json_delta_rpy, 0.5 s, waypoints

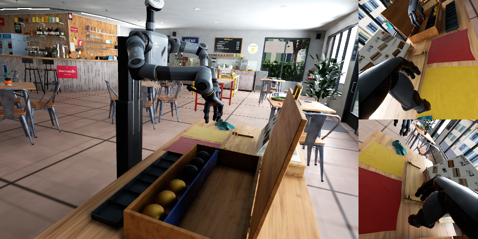R 605 -352 209, 0 0 -100, 44 90 0, 49, tips 17 15 124, 27 80 125, 6 80 124, -13 40 66. L 505 81 214, 0 0 -100, -60 80 0, 71, tips 17 -2 124, 27 -90 125, 6 -90 125, -13 -40 67. Base. Camera 848 -1445 495, -34 90 -26, 93 37 6

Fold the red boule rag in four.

{"right": {"position": {"x": -0.6, "y": 0.3, "z": -0.5}, "rotation": {"roll": 0.1, "pitch": 0.0, "yaw": 0.0}, "grip": 0.46, "thumb": {"thumb_x": -0.1, "thumb_y": 2.7, "thumb_z": 0.0}, "index": {"index_x": 0.0, "index_y": -2.4, "index_z": 0.0}, "middle": {"middle_x": 0.0, "middle_y": -2.2, "middle_z": 0.0}, "ring": {"ring_x": 0.0, "ring_y": 0.0, "ring_z": -0.4}}, "left": {"position": {"x": 45.9, "y": -102.1, "z": -0.1}, "rotation": {"roll": -0.2, "pitch": 0.0, "yaw": -5.3}, "grip": 0.46, "thumb": {"thumb_x": 0.9, "thumb_y": -19.1, "thumb_z": -0.7}, "index": {"index_x": -1.0, "index_y": 11.5, "index_z": 0.0}, "middle": {"middle_x": 0.0, "middle_y": 12.2, "middle_z": -0.8}, "ring": {"ring_x": 0.0, "ring_y": 0.0, "ring_z": -3.0}}, "base": {"forward": 0.1, "left": 0.0, "turn_left": 0.0}}
